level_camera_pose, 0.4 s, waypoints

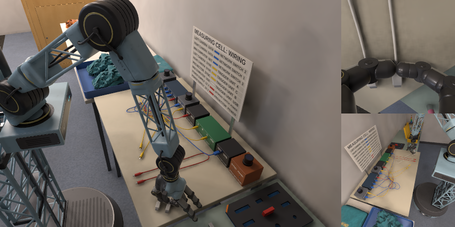R 6 902 550, 0 100 0, 93 0 -36, 0, tips 0 -15 155, 30 115 165, 0 7 155, -30 114 165. Base. Camera 909, 1 62 79, 100 -1 0
R502726387500600500593500464000t500500500i500500500m500500500r500500500 B500500500

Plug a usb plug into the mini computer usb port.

R501725388t500505500i500493505m500497501r500490507
